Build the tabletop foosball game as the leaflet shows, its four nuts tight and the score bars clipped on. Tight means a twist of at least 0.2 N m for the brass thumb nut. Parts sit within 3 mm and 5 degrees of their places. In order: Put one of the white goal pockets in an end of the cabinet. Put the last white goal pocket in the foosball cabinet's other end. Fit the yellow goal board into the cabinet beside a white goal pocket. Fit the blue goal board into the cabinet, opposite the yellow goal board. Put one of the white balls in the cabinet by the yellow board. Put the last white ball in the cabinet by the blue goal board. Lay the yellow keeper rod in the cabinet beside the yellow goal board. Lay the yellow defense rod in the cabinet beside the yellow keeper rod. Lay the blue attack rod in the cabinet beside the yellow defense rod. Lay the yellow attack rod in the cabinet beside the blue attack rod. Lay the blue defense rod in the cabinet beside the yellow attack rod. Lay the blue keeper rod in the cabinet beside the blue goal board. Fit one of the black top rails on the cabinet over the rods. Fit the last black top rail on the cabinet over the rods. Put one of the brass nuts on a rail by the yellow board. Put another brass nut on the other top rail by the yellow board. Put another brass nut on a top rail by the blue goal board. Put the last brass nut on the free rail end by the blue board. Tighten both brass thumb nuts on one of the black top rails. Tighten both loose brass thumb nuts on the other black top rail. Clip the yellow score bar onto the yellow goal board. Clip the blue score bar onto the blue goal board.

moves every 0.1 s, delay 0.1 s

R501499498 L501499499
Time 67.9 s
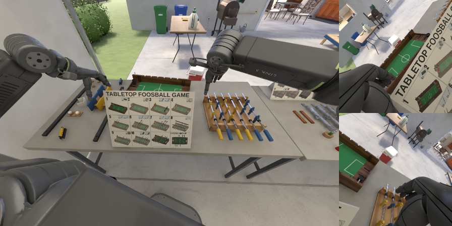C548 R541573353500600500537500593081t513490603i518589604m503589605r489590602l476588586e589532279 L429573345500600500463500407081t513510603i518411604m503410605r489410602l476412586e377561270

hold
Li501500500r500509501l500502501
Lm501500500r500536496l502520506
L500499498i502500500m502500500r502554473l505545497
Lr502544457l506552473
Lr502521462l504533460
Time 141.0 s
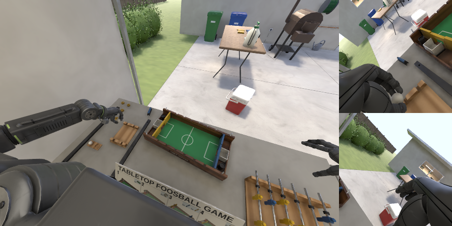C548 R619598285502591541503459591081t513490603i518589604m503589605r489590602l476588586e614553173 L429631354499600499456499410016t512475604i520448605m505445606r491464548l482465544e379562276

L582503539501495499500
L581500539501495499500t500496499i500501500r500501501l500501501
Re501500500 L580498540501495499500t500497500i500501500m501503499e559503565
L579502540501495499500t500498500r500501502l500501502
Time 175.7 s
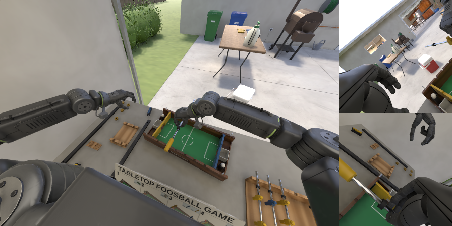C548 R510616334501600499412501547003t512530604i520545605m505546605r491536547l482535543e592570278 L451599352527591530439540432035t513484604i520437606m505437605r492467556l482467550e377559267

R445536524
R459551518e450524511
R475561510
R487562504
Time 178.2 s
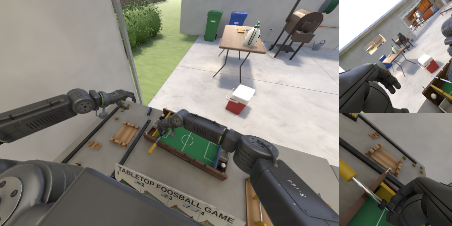C548 R490648342498600497413500548003t512530604i520545605m505546605r491536547l482535543e564587283 L451599352527591530439541432035t513484604i520437606m505437605r492467556l482467550e377559267

R501506499
R501506499500500499500
R501507499501500499500
R501507498
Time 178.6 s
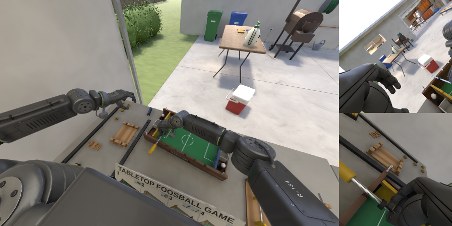C548 R490651343498600496412500548003t512530604i520545605m505546605r491536547l482535543e563588283 L451599352527591530439541432035t513484604i520437606m505437605r492467556l482467550e377559267

R501507498502500499500
R501505498
hold
hold
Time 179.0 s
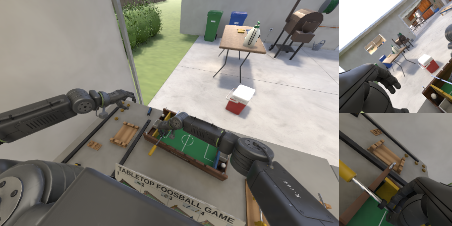C548 R490653343499600498412500548003t512530604i520546605m505546605r491536547l482535543e562589283 L451599352527591530439541432035t513484604i520437606m505437605r492467556l482467550e377559267

hold
R501499498t501506498i499497499m500497499
Rt500499500i500499500m500499500
R501498498i500501500m500501500
R501497498t500498500i500501500m500502500
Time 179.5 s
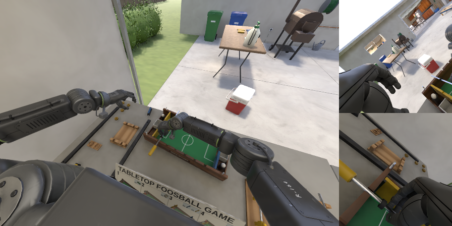C548 R490653342499600498412500548004t512530604i520546605m505546605r491536547l482535543e562589282 L451599352527591530439541432035t513484604i520437606m505437605r492467556l482467550e377559267

R501494498t500498500i500502500m500502500
R500490498t500497500i500503500m500503500e502492504
R500481499t500492500i500510499m500509499r500499503l500500502
R501471497t500491500i500512500m500511500l500499503
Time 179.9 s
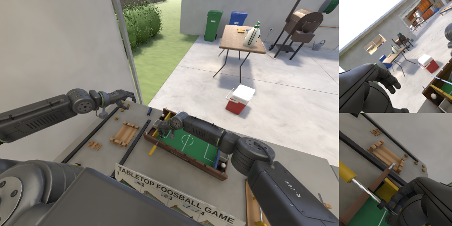C548 R490652342499600498412500548009t512527604i520549605m505549605r491536547l482535543e563589283 L451599352527591530439541432035t513484604i520437606m505437605r492467556l482467550e377559267

R509459489501499500500i500509500r500499506l500498505
R520451477r500499504
R537461461501499499500r500500503l500500503
R551477448500498500500r500500502l501500501
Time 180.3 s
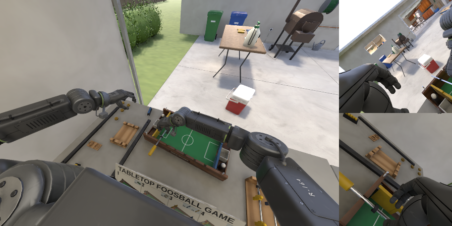C548 R493641340499600499412500548028t512519604i520560605m505560605r491534552l482533547e571583284 L452599352527591530439541432035t513484604i520437606m505437605r492467556l482467550e377559267

R561493439l501500501e572493464
R564500434499498500500r500500502l501500501
R564503433499498500500l500500501
R562504433499497500500l500500501
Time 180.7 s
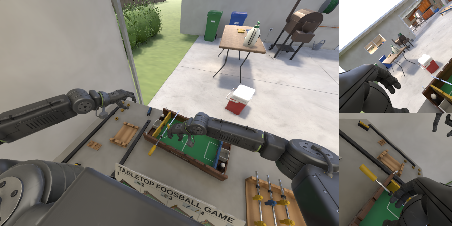C548 R510635323499600501412499547029t512518604i520560605m505560605r491534554l482533549e593579274 L451599352527591530439541432035t513484604i520437606m505437605r492467556l482467550e377559268

R562504433r500499501
R562503432499497499500
R565503432
R568504432499497499500e542475416
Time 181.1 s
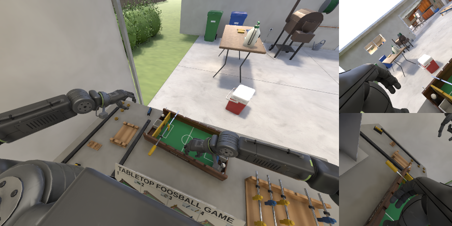C548 R530636302499600501410499544029t512518604i520560605m505560605r492534556l482533550e613578253 L451599352527591530439541432035t513484604i520437606m505437605r492467556l482467550e377559268

R568506432e533471412
R566507433499498500500
R565505435499498500500
R566504437499498500500
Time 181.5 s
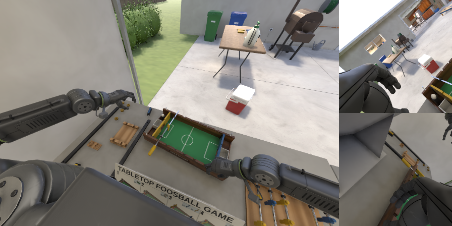C548 R551638280500600501409499542029t512518604i520560605m505560605r492533556l482533550e624570225 L451599353527591530439541432035t513484604i520437606m505437605r492467556l482467550e376559268

R567502437499498500500
R565502437499498500500
R558502442499498500500
R548501450
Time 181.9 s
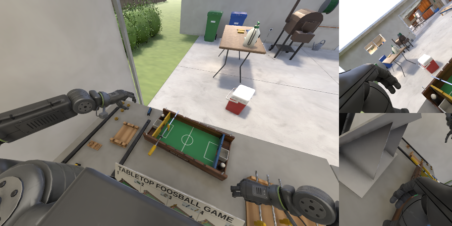C548 R572639260500600501409499540029t512518604i520560605m505560605r492533556l482533550e624559196 L451599353527591530439541432035t513484604i520437606m505437605r492467556l482467550e376559268

R537501460499498499500
R528502469e487490472
R518502480
hold
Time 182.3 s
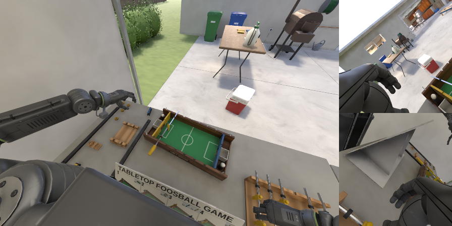C548 R586639246500600501408500539029t512518604i520560605m505560605r492533556l482533550e618552181 L451599353527591530439541432035t513484604i520437606m505437605r492467556l482467550e376559269

R504500496500500500500
hold
hold
hold
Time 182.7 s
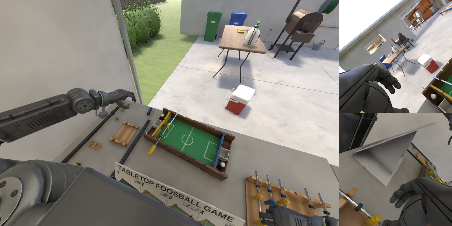C548 R588639244500600500408500539029t512518604i520560605m505560605r492533556l482533550e617551179 L451598353527591530439541432035t513484604i520437606m505437605r492467556l482467550e376559268

R500510498500499500500
R501521497
R501531497
R502534499500499500500
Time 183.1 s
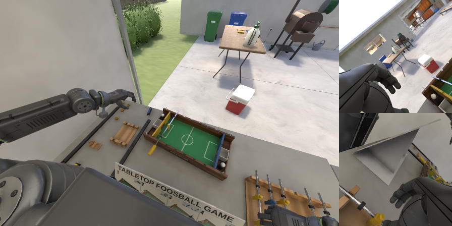C548 R588643243500600500407500538029t512518604i520560605m505560605r492533556l482533550e618552180 L451598353527591530439541432035t513484604i520437606m505437605r492467556l482467550e377559269

R501531499
R500524500
R500515499500500499500
hold
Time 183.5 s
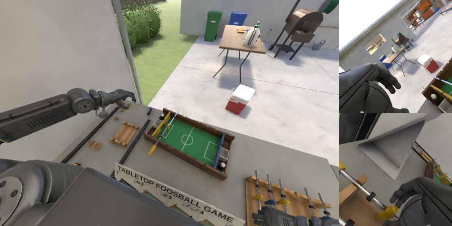C548 R588653243499600500407499537029t512518604i520560605m505560605r492533556l482533550e621556186 L451598353527591530439541432035t513484604i520437606m505437605r492467556l482467550e376559268

hold
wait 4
R499500500
hold
hold
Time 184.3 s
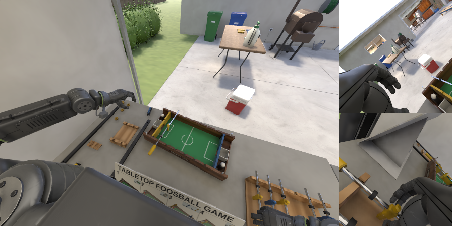C548 R588654243500600500407500537029t512518604i520560605m505560605r492533556l482533550e621557188 L451598353527591530439541432035t513484604i520437606m505437605r492467556l482467550e376559268

hold
R500499500t501502500i500498500m501497500
Rt501504500i500496500m501495500
Rt500504500i500496500m500495500
Rt500504500i500496500m500495500
Rt500503500i500496500m500495500
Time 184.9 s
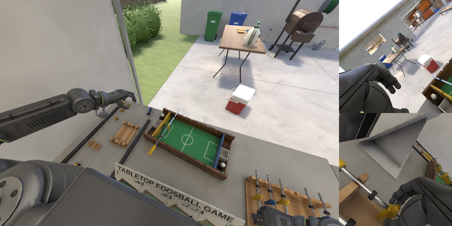C548 R588654243500600500407500537022t513521604i520557605m506556605r492533556l482533550e621557188 L451598353527591530439541432035t513484604i520437606m505437605r492467556l482467550e376559268

Rt500503500i500496500m500495500
Rt500503500i500495500m500495500
Rt500504500i500495500m500494500
Rt500504500i500495500m500499500
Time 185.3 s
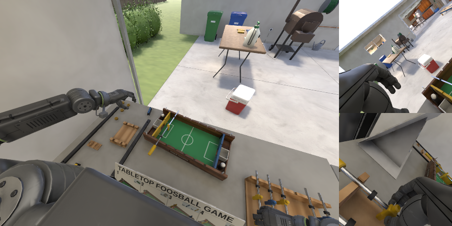C548 R588654244500600500407500537014t513525604i520552605m505550606r492533556l482533550e621557188 L451598353527591530439541432035t513484604i520437606m505437605r492467556l482467550e376559268

Rt500499500i500495500
Rt500503499i500499499m500496498
R500498499t501511497i499496498m499492497r500501498l500500499
R500494500t502519494i498493497m499490496r500500497l500500498
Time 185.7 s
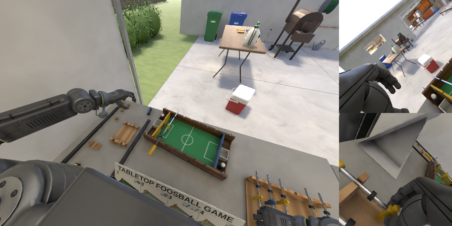C548 R588654244500600500407500537012t513524605i520549606m506549606r492533556l482533550e621557188 L451598353527591530439541432035t513484604i520437606m505437605r492467556l482467550e376559268

R500483499t502521493i498491497m499490495l501500498
R499470499m499489495r500500498l501501498
R498451499r500500498l501501498
R497436500m500489495r500500498
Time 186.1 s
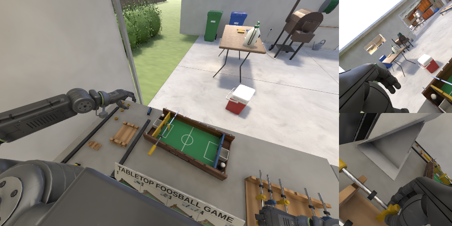C548 R588650243500600500407500537009t513527604i520549605m505548606r492534553l482533548e620555185 L451598353527591530439541432035t513484604i520437606m505437605r492467556l482467550e376559268

R498427499r500500498l500500498
R498424499e476485463
R498424500t501519493m499490495r500500498l500500498
R497424503
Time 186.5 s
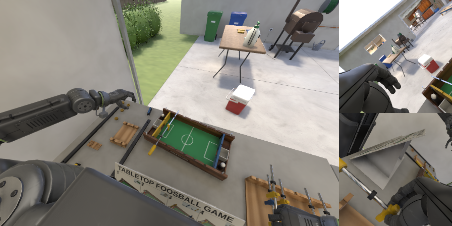C548 R588631244501600500407500537009t513527605i519548605m506548606r492534551l482534546e613548173 L451598353527591530439541432035t513484604i520437606m505437605r492467556l482467550e376559268

R495424507r500501498l500500498
R492426513
R484435524
R476446536500501501500
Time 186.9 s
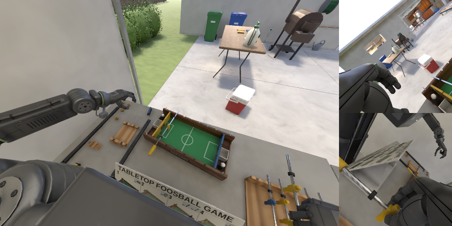C548 R587603246501600500407501537009t513527604i520548605m505548606r492534549l482534543e609547167 L451598353527591530439541432035t513484604i520437606m505437605r492467556l482467550e376559269

R468459549r500501499l500501500
R463470557500502501500
R461481563
R459489566500502501500
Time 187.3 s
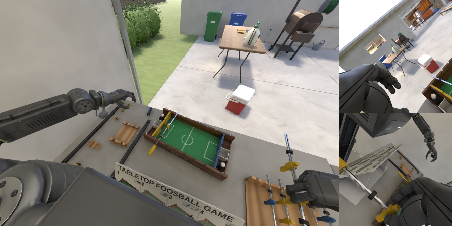C548 R578588260501600500408501538009t513527604i520548605m505548606r492535548l482534543e619550182 L451598353527591530439541432035t513484604i520437606m505437605r492467556l482467550e376559269

R457494566501502501500e519513597
R453497565501502501500e509508596
R450498563502502501500e497505595
R447498561501502501500e489504592
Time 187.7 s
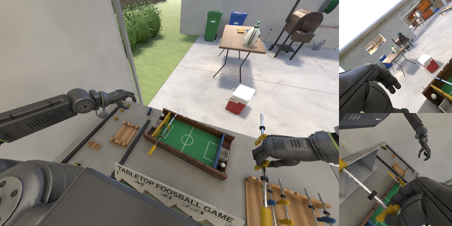C548 R565586281501600499408501540009t513527604i520549605m505548606r492535548l482535543e627555213 L451599353527591530439540432035t513484604i520437606m505437605r492467556l482467550e376559268

R446498560502503501500e482502586
R446497558
R448499556502503500500
R448499554
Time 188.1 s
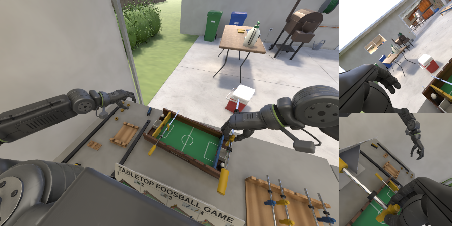C548 R549586301500600499409501542009t513527604i520549605m505548606r492535548l482535543e622555242 L451599353527591530439541432035t513484604i520437606m505437605r492467556l482467550e376559268

R447499552501503500500
R444499551501503501500t500519493r500501499
R441503549501503501500e449496558
R439509547501503501500e448498551
